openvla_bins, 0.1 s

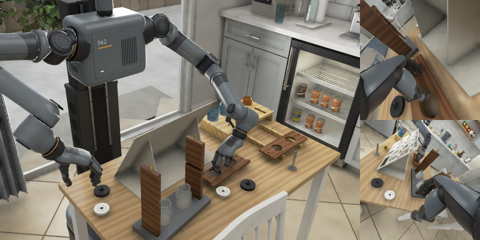R -294 175 1067, -3 86 51, 92 -18 36, 52, tips 17 12 124, 27 81 124, 6 81 125, -16 81 121. L 175 187 1470, -4 86 51, 70 -34 63, 53, tips 17 -12 124, 27 -81 125, 6 -82 124, -14 -43 56. Base. Camera 937, 3 -86 -51

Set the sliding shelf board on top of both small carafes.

131 121 126 128 125 126 139 128 128 128 128 128 128 128 128 128 128 128 128 129 124 124 128 128 128 102 128 128 128 128 128 128 128 128 128 128 128 128 128 128 128
